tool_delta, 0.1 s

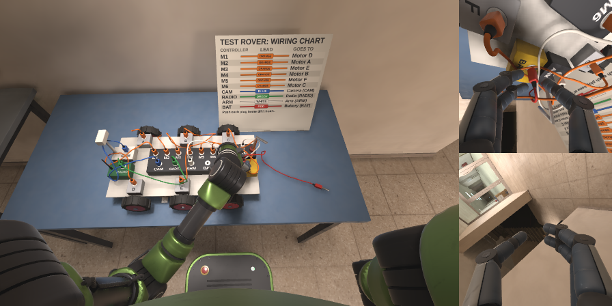R 858 438 32, 87 44 22, -50 78 38, 26, tips 0 -22 146, 12 21 147, -12 21 147. L 43 697 375, 35 86 36, -42 -20 88, 26, tips 0 20 146, 12 -27 148, -12 -18 147. Base. Head -1 60. Camera 1647, 0 87 50, 100 0 0

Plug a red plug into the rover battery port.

R500500500500500500501t500500500i500500500m500500500 L496500496506523502495t500498500i500507499m500503500 B500500500
